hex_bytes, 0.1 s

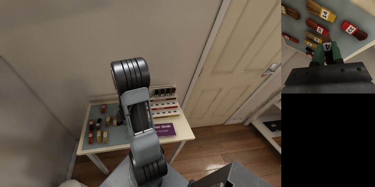R -120 684 434, -23 95 20, 64 30 -71, 23. Base. Head -48 44. Camera 783, 0 70 72, 100 0 0

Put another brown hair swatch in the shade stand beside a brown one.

8507887D887C7959C9DA8800800800800800
